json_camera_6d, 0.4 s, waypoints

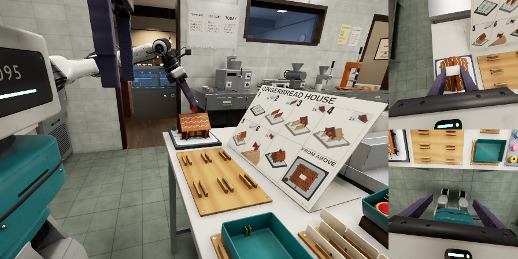R -134 -97 326, -2 94 33, 16 33 -93, 128. L -6 -123 807, 47 78 42, 27 33 -90, 41. Camera 1193, 2 -94 -33
{"right": {"position": [-0.134, -0.097, 0.326], "rotation": [0.987, -0.032, 0.154, 0.156, 0.333, -0.930], "gripper": 0.128}, "left": {"position": [-0.006, -0.123, 0.807], "rotation": [0.842, -0.537, 0.055, 0.270, 0.331, -0.904], "gripper": 0.041}}

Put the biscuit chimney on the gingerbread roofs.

{"right": {"position": [-0.134, -0.097, 0.326], "rotation": [0.987, -0.032, 0.155, 0.157, 0.333, -0.930], "gripper": 0.128}, "left": {"position": [-0.006, -0.116, 0.810], "rotation": [0.842, -0.537, 0.055, 0.270, 0.330, -0.905], "gripper": 0.038}}
